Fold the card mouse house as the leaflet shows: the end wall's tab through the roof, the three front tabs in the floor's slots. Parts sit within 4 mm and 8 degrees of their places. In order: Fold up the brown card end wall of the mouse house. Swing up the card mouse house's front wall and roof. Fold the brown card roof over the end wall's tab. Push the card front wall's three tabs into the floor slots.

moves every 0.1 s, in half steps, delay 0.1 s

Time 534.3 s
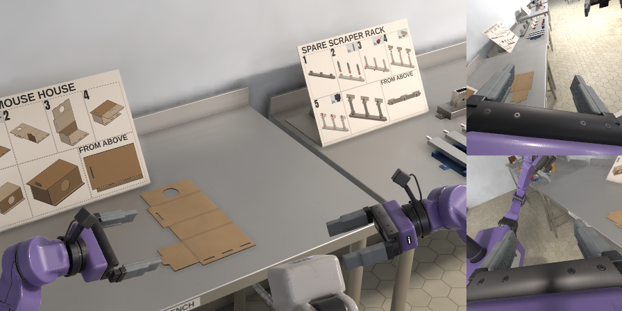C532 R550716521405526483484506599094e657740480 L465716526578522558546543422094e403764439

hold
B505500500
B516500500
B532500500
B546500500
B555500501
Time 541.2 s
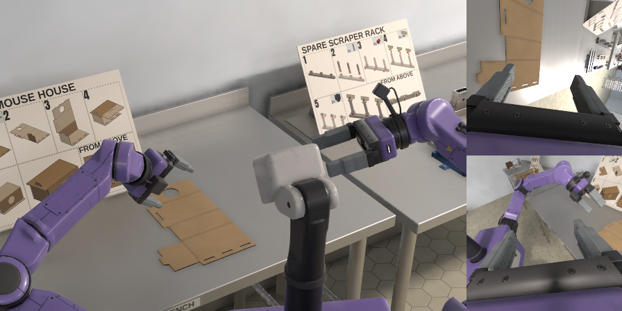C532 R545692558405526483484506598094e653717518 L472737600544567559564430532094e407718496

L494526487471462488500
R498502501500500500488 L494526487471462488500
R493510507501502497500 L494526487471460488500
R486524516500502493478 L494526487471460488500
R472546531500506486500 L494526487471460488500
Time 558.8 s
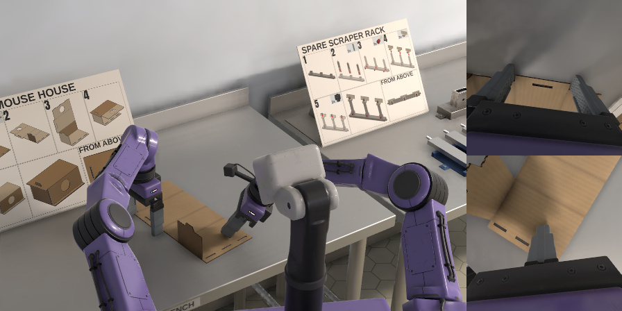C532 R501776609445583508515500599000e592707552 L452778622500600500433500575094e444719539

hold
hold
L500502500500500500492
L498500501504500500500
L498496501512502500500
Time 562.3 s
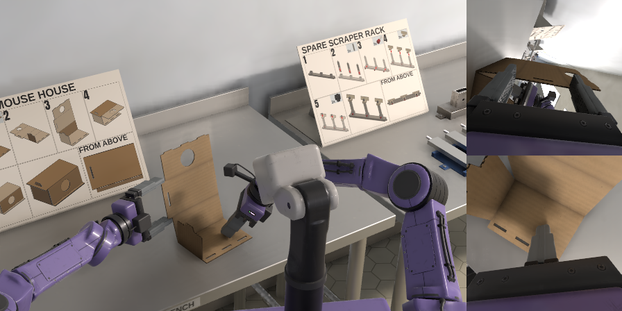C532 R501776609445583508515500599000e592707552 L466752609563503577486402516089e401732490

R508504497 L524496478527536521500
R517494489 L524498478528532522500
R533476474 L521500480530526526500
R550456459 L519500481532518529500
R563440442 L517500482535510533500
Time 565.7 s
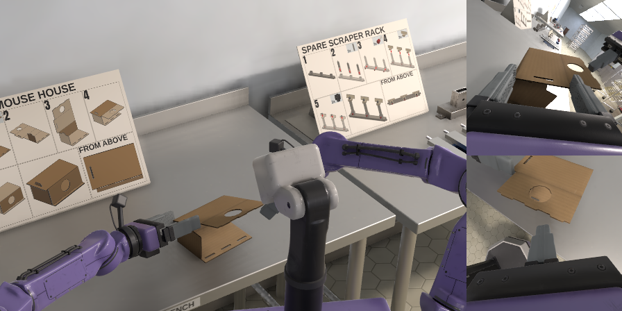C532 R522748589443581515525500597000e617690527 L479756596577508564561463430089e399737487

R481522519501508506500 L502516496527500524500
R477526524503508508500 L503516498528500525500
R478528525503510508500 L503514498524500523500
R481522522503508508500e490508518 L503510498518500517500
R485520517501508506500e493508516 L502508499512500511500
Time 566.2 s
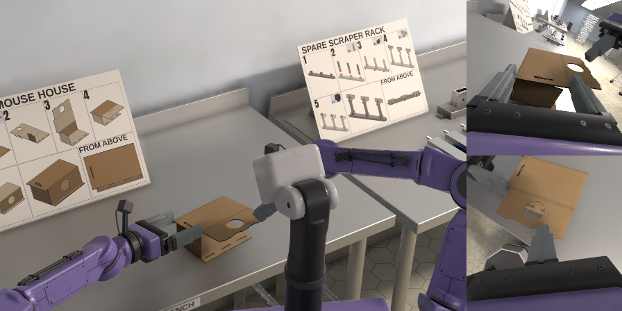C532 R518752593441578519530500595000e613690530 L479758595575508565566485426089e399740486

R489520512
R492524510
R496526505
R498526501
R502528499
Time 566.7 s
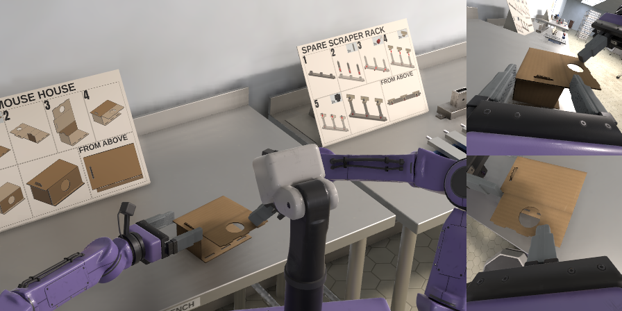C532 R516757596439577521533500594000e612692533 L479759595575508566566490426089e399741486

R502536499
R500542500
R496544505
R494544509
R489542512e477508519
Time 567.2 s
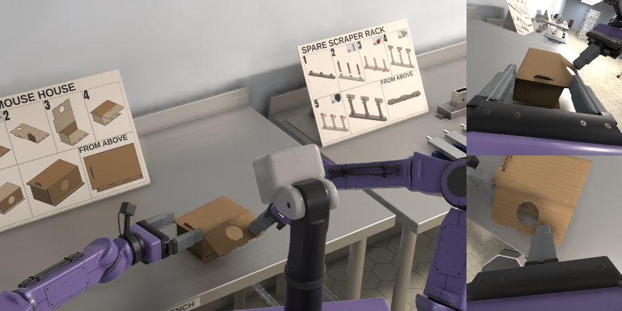C532 R516764596439577521533500594000e611693535 L479759595575508565566491425089e399741486

R488538515e476506518
R488530515
R488526515
R486526516
R485524517
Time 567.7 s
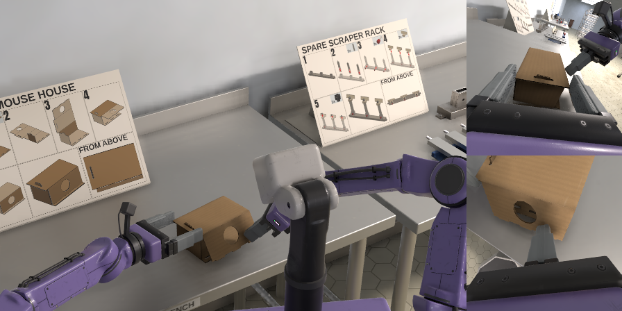C532 R514770598439577521533500594000e607694538 L479759595575508566566491425089e399740486

R485520517
R486514516500500500500
R489510512
R492508510
R493504507
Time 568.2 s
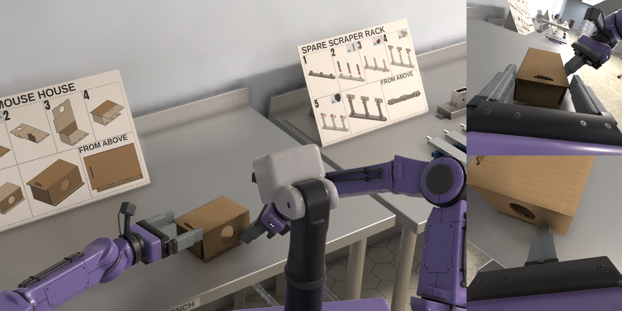C532 R511774601439577521533500595000e604696542 L479759595575508566566491426089e399741486

R496502505
hold
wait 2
R498504501 L502502499501502502500
R498506501 L502504499502502503500
hold
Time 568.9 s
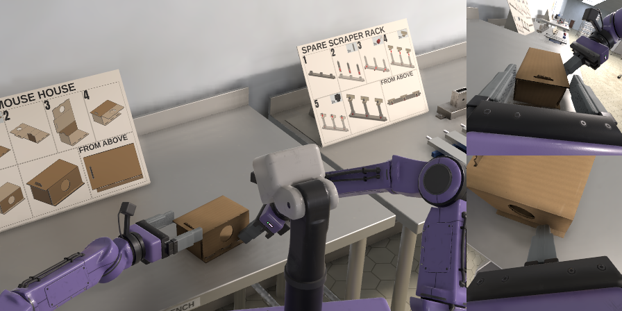C532 R511774602439577521533500594000e603697542 L479759595575508566567491426089e399741486

L502504499500502504500
hold
hold
hold
hold
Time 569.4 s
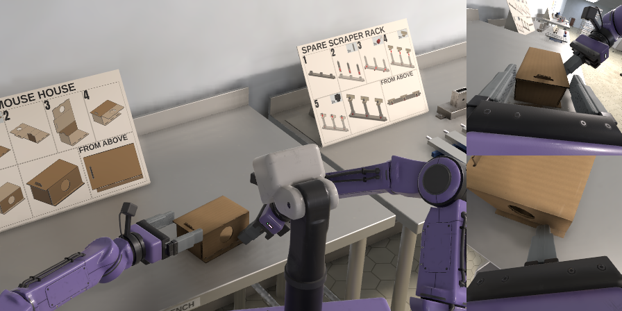C532 R510775602439577521533500594000e603697543 L479759595574509566567494426089e399740486

L500502500499502503500
L500504500500502504500
hold
R499502503 L500506500501500506500
R499504503
L503504501500500504500
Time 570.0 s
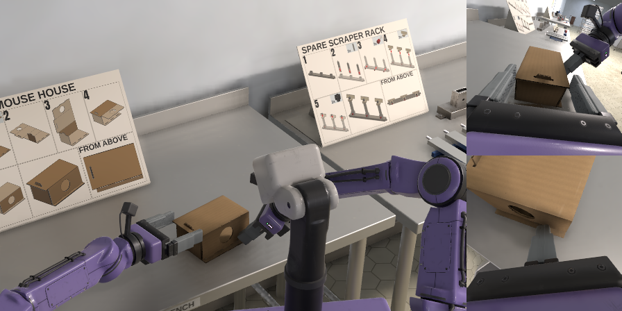C532 R510775602439577521533500595000e603697543 L479760595574510566567495426089e399740486

R500504500
L501504502499502503500
hold
hold
L500504500
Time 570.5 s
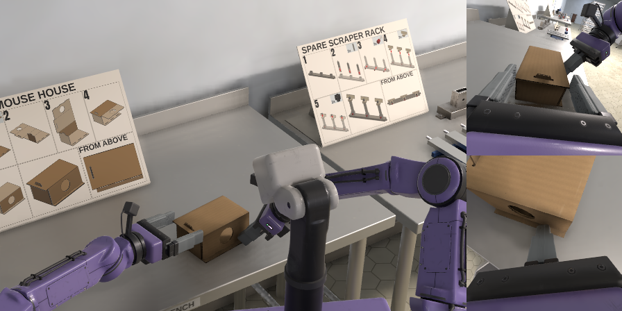C532 R510775602439577521533500594000e603697543 L479760595574512566567497426089e399739486

hold
L500500500500500500500
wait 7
R503498498 L500500500500500500510
R509494492
R518486484 L498498497
R526474477 L494496494500502500500
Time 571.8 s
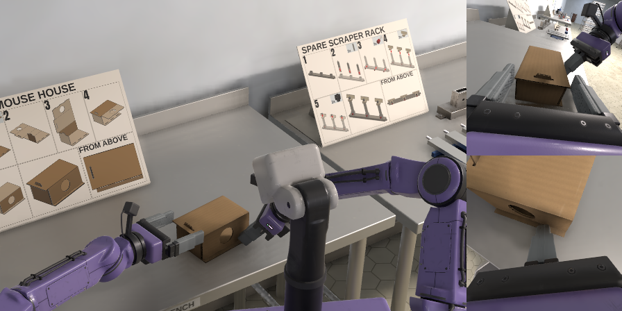C532 R511775602439577521533500594000e603697543 L479760595574512566567497426094e399739486

R529454470 L487494487
R529436468 L478490481
R528418469 L473482472
R523412469500500500540 L474470467e493554450
R517422475500500500540 L481454462
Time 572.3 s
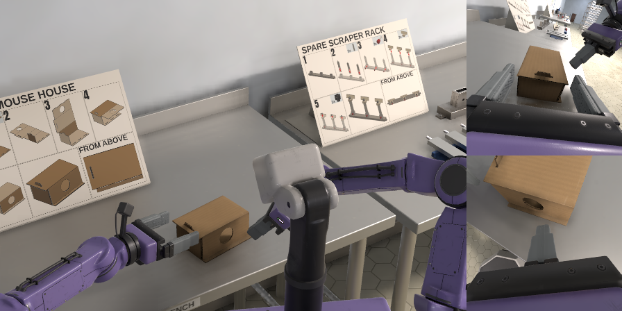C532 R516766596439576521533500594000e609692535 L476758592574512566566497425094e398741481

R512442481499500498540 L486440462
R506466491499500498540 L488432465e503568470
R503484498500500500540 L489432467e503536475
R502494499500500500517 L493442474
L496454479
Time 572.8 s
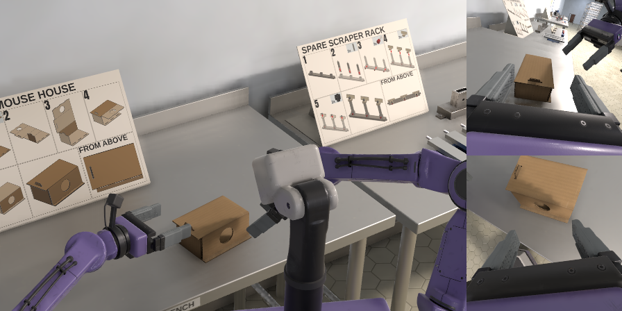C532 R519754593440577521533500594089e612689528 L473747585575511565566497425094e398755473

hold
L499488494500500500500
hold
L502498499
hold
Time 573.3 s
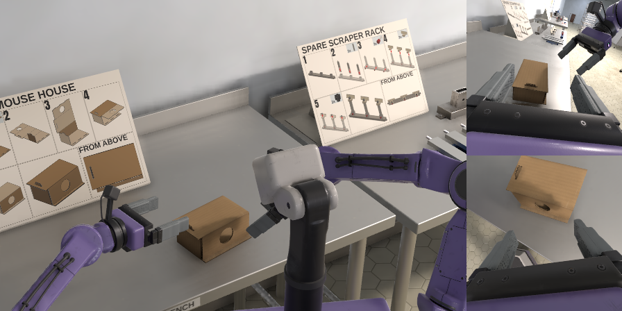C532 R519754593440577521533500594094e612689528 L472741582574512566566497425094e398756472

hold
hold
hold
hold
hold
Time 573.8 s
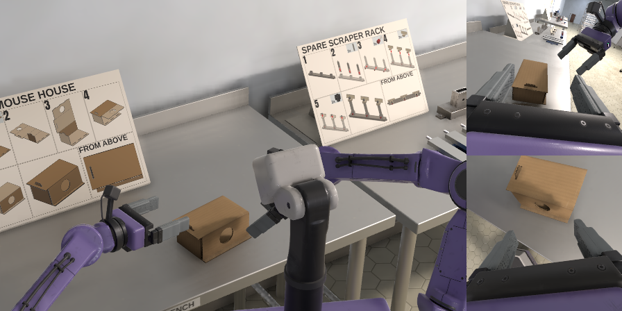C532 R519754593440577521533500594094e612689528 L473741582574512566566497425094e398756472

hold
hold
hold
hold
hold
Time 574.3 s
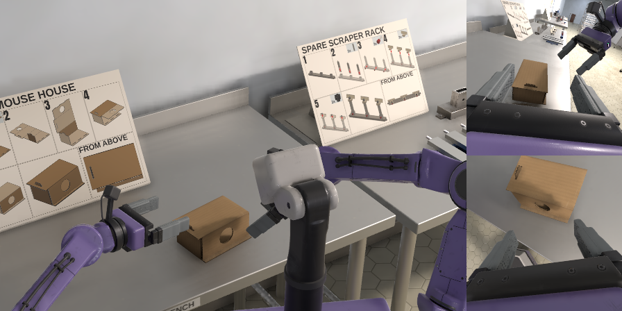C532 R519754593440577521533500594094e612689528 L473741582574512566566497425094e398756472

done
